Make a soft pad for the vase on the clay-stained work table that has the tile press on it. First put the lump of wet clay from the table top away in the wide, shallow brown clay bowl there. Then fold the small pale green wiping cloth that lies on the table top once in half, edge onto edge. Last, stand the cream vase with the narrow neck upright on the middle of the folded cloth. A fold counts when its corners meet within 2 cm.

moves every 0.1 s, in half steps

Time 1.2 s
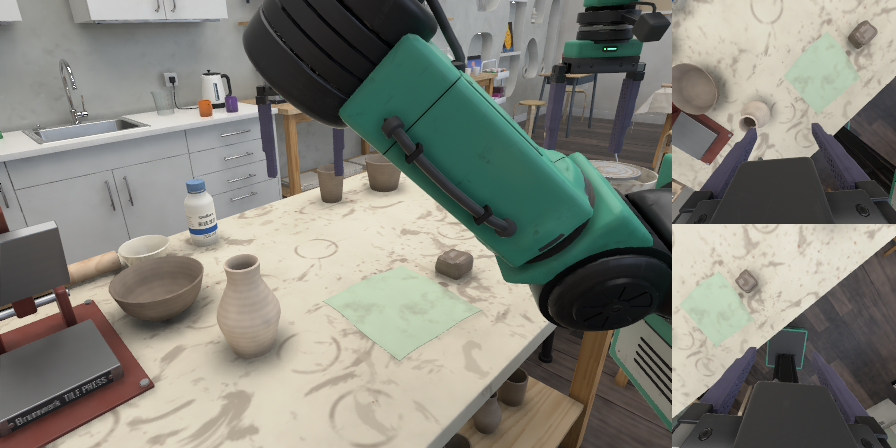C524 R583544403500600500600500496080e646499366 L485546394500600500600500496080e498501322

R503498497 L503498497
L513506503502504499500
L530516514506508498500
L548530528510514497500
L566544540512520496500
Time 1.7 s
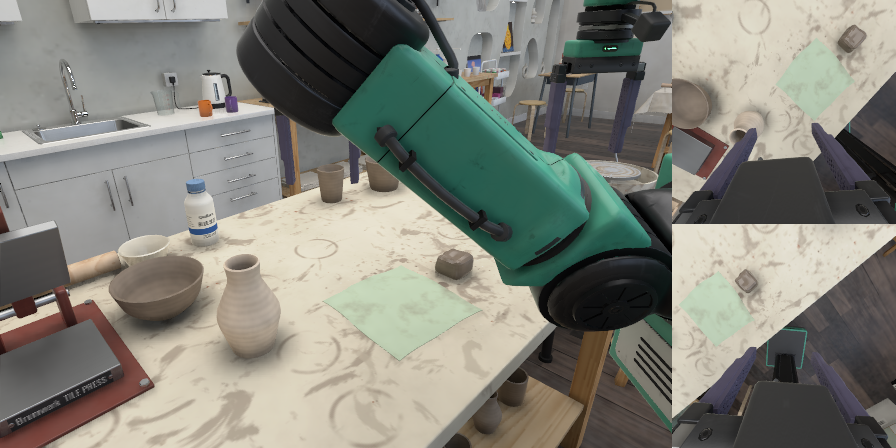C524 R583544403500600500600500496080e646499366 L492551399502600504599498488080e497502322

L576550546513524494500
L580552548515524493500e490512519
L582552550516524492500e492510522
L583552548516526492500
L582552547518526493500
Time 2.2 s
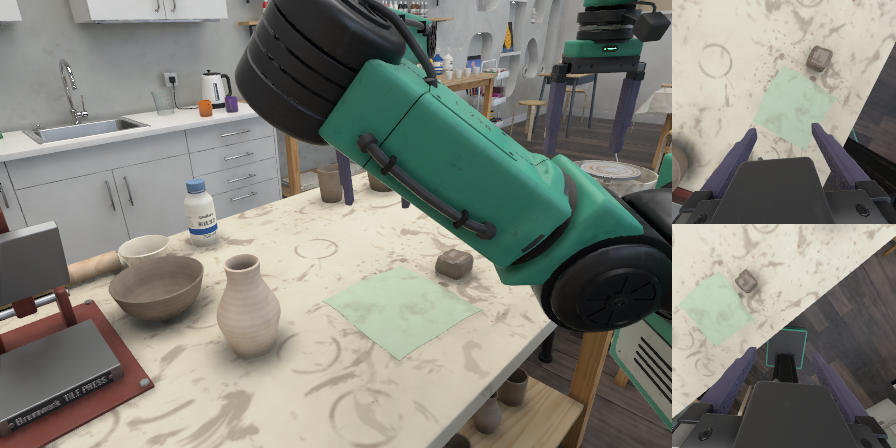C524 R583544403500600500600500496080e646499366 L513566412510598515594496465080e494505328

L582552547518524493500
L582552550516524492500
L582552550516526492500e506506552
L583552548516526492500
L583552548516524492500
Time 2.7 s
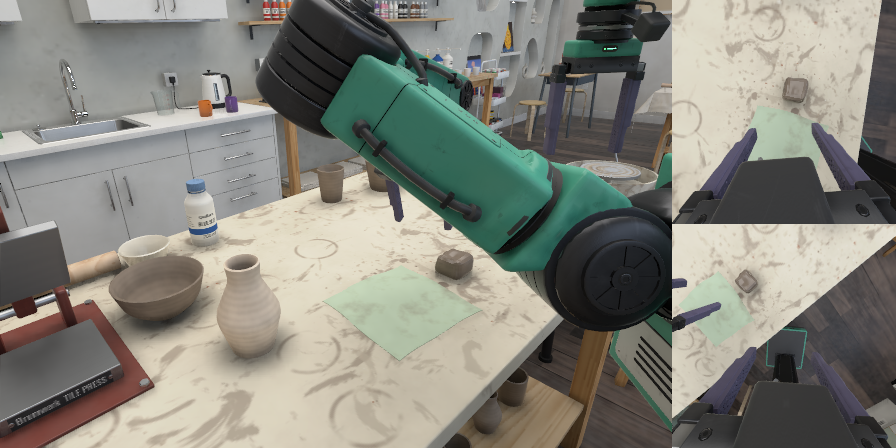C524 R583544404500600500600500496080e646498366 L535581425520595524583496444080e495507341

L582550547518524493500
L579548547518524493500
L568542540515522493500
L552532530512516493500
L534518516509510495500
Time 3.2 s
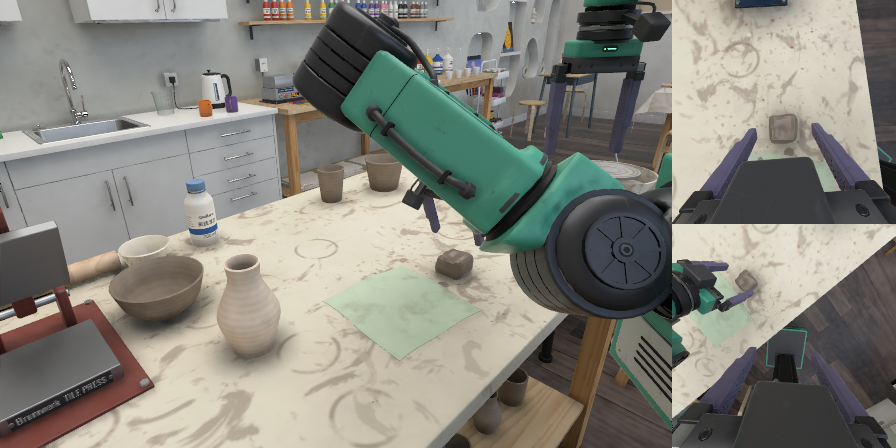C524 R583544404500600500600500496080e646498366 L552593436530590530571499430080e501509356

hold
L504498499
hold
hold
hold
hold
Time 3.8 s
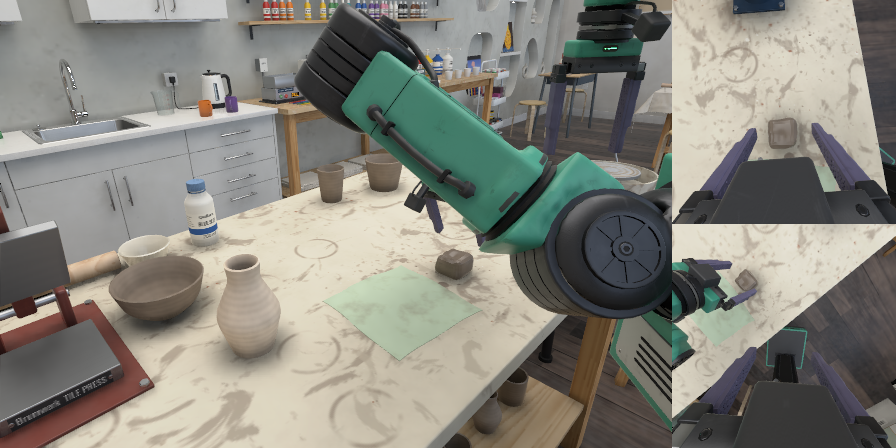C524 R583544403500600500600500496080e646498366 L553593436531590531571500429080e502509357

hold
hold
L500514497500500500497
L499536498
L496554501
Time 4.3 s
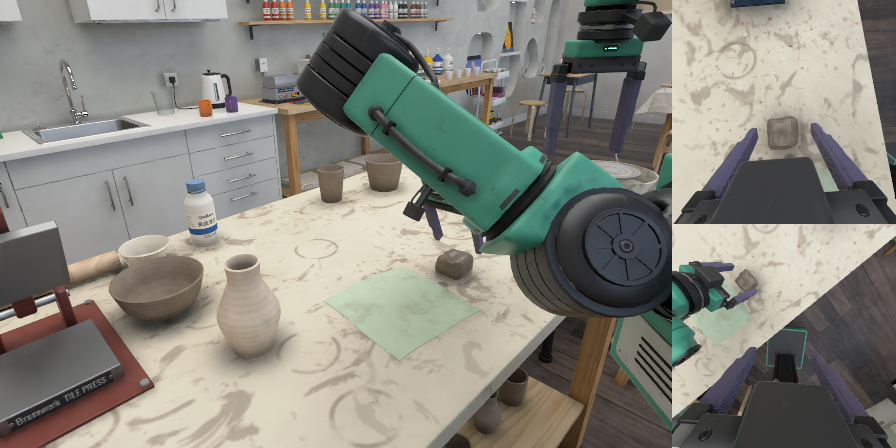C524 R583544403500600500600500496080e646498366 L552598436531590531571500429077e502510358

L496562501500500500497e500526523
L497554500e499526521
L496540498
L497520497501500502500
hold
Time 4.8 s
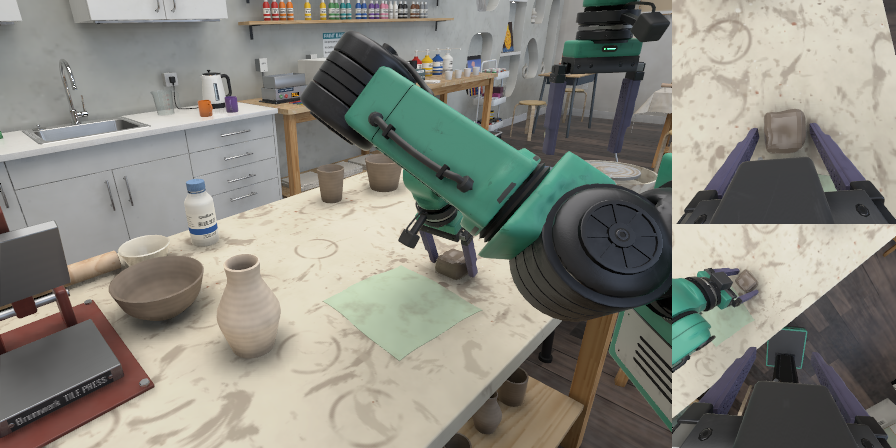C524 R583544403500600500600500496080e646498366 L551609437531590531571500429074e502515363

L503498497
L503498497500500500497
L502498499500500500496
hold
L502498499500500500497
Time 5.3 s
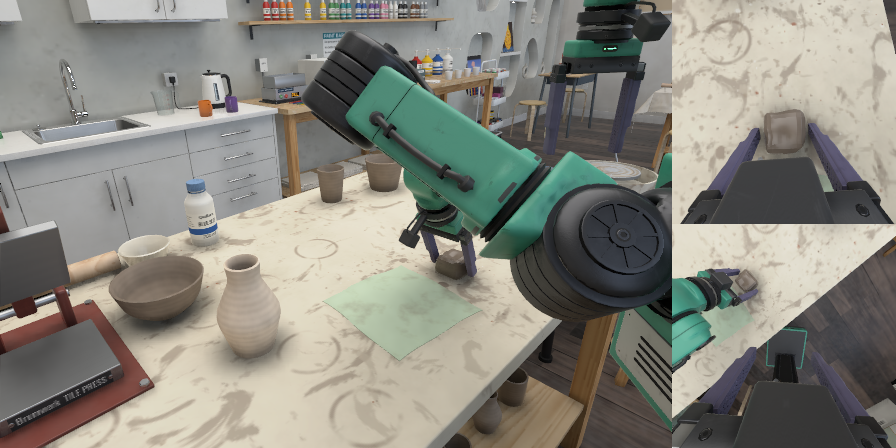C524 R583544404500600500600500496080e646498366 L551609437531590531571500429067e502515363

hold
L502498496500500500497
hold
L502498499501500502497
L502498499
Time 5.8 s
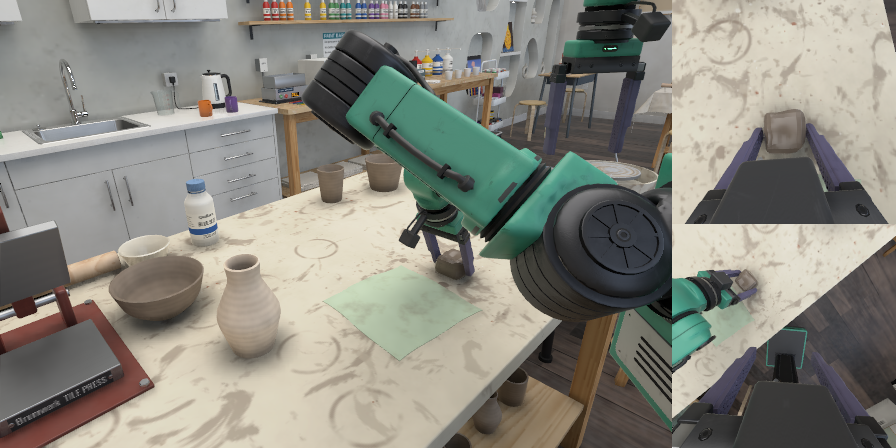C524 R583544403500600500600500496080e646498366 L551609437531590531571500429061e502515363

L503498497500500500497
hold
L502498499500500500497
hold
L500498497500500500497
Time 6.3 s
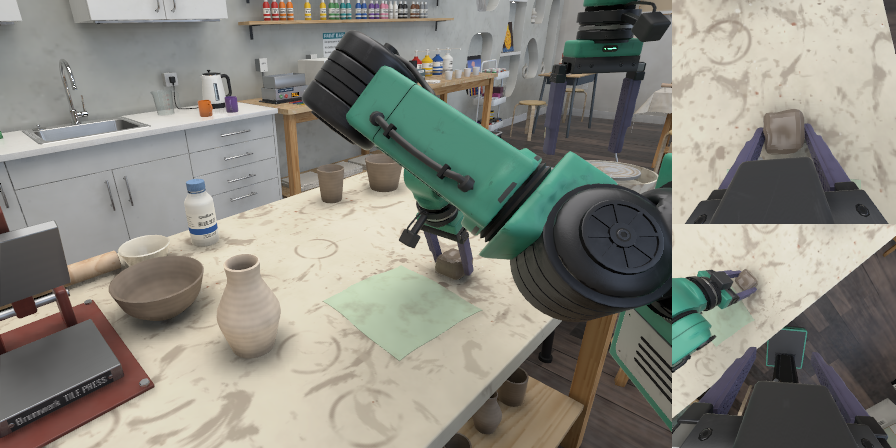C524 R583544403500600500600500496080e646498366 L551609437531590531571500429053e503515363

hold
L503498497500500500497
L503498497
L502498499501500502497
L500498497
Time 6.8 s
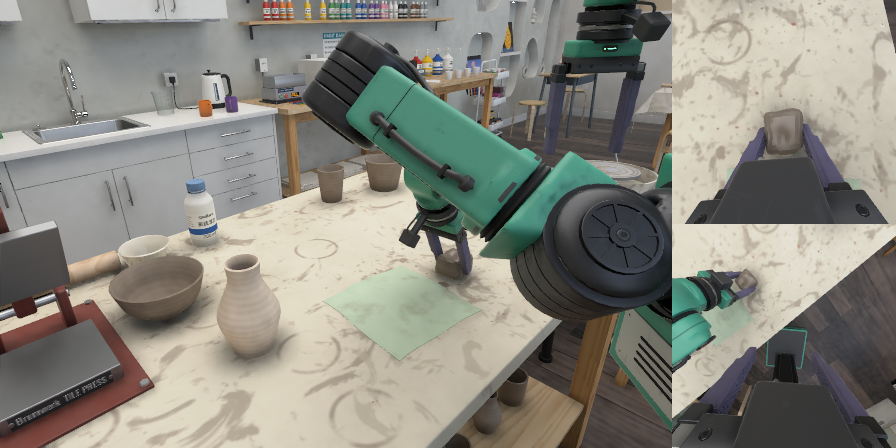C524 R583544403500600500600500496080e646498366 L551609437531590531571500429048e503515363

hold
L503494497500500500497
L503476497
L502456499
L503446497502500499497
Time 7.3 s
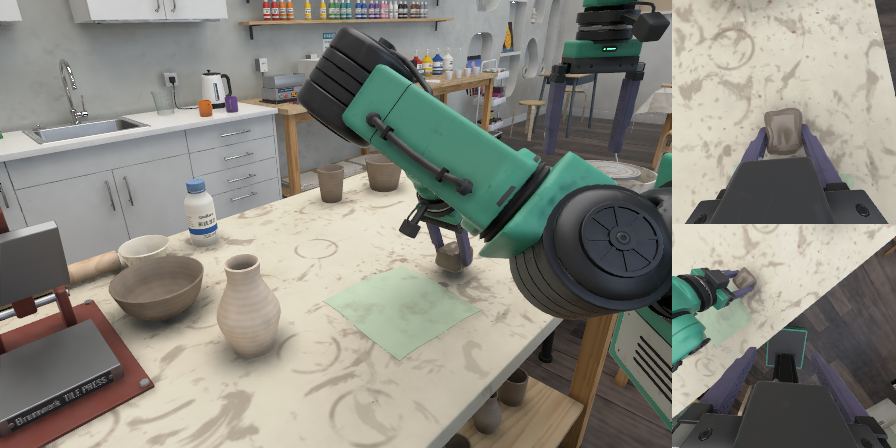C524 R583544404500600500600500496080e646498366 L551603437531590531571500429043e501514361

L502448496
L502466496
L503486497498500501497
hold
L502500499500500500500
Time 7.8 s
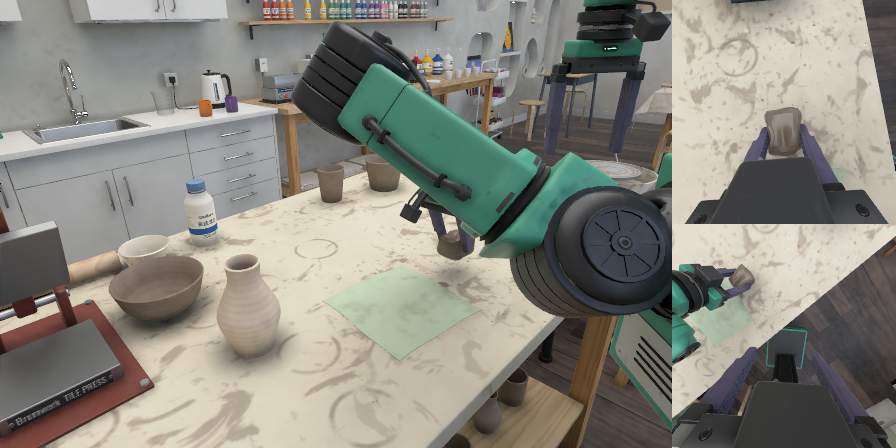C524 R583544404500600500600500496080e646498366 L551598437531590531571500429040e500513358

hold
L502496496502500499497
L499494496500500500496
L479486494
L457474491
